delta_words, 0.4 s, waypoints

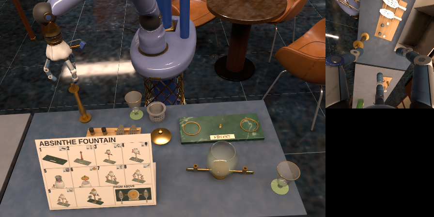R -413 702 840, 1 100 -7, -23 -7 -97, 85, tips 0 -51 147, 43 25 147, -43 25 147. Base. Camera 1065, -4 74 68, 100 5 0

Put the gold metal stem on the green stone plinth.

R left 16 down 15 away 35 tipaway 2 ccw 16 tipleft 1 open 1t500500499i501500500m499500500
